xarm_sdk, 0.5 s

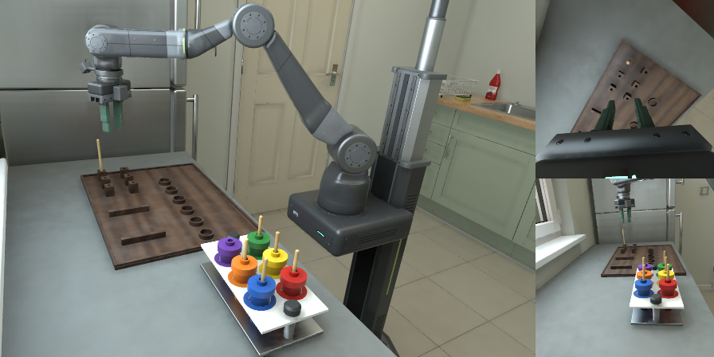R 651 -315 194, 0 1 -100, -79 -62 0, 34. Base. Camera 836 800 523, -49 -78 -39, -86 50 9
arm.set_servo_cartesian([650.8, -315.2, 194.3, -180.0, 0.5, -52.0])
arm.set_gripper_position(261)
base.move(0.0, 0.0, 0.0)

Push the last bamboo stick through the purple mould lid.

arm.set_servo_cartesian([675.1, -382.8, 171.0, -180.1, -0.1, -56.1])
base.move(0.1, -0.1, 0.0)
